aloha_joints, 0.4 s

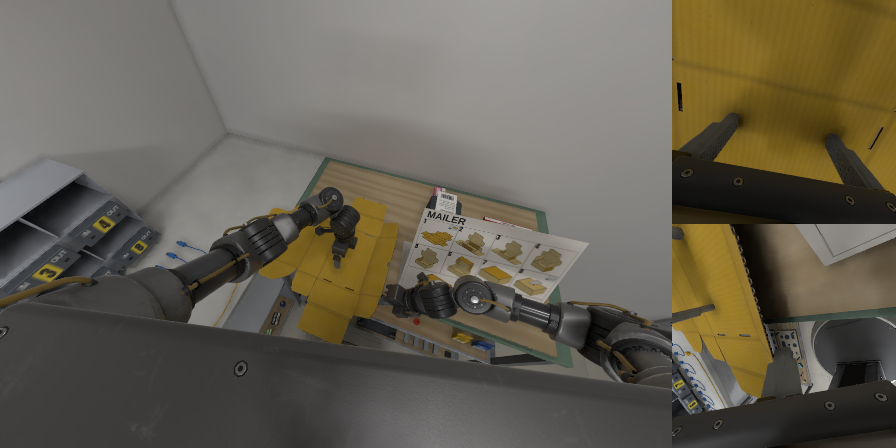R joints 32 43 -82 111 -31 -30 135, 333 -112 47, 14 55 -82, -21 -80 -57, 0. L joints 44 -3 -52 47 -74 -57 10, 506 27 24, 0 0 -100, 97 -26 0, 109. Torso joints 904. Base. Head 7 56. Camera 118 7 788, 56 7 -83, 12 -99 0
[0.776, -0.061, -0.903, 0.813, -1.296, -0.996, 0.174, 0.99, 0.551, 0.744, -1.429, 1.938, -0.535, -0.524, 2.352, 0.00, 0.904, 0.000, 0.000, 0.000, 0.120, 0.978]

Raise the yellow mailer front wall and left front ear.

[0.763, -0.054, -0.918, 0.818, -1.269, -0.988, 0.152, 1.00, 0.545, 0.746, -1.428, 1.933, -0.527, -0.521, 2.341, 0.00, 0.903, 0.000, 0.000, 0.000, 0.118, 0.976]
